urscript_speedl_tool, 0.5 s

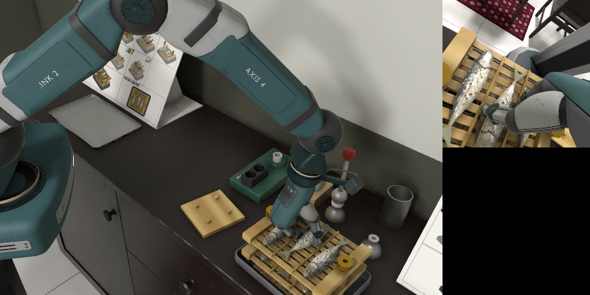R 165 655 607, 40 88 25, -81 47 -35, 0, tips 56 39 118, 21 46 121, 5 40 64. Base. Camera 1597, 0 60 80, 100 -1 0

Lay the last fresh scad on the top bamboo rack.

speedl(in_tool([-0.001, 0.003, -0.002, -0.02, 0.04, 0.05]), a=5)
rq_move(255)
set_thumb([0.006, 0.012, -0.006])
set_index([0.000, 0.008, 0.002])
set_middle([0.000, 0.000, 0.000])
set_base([0.000, 0.000, 0.000])
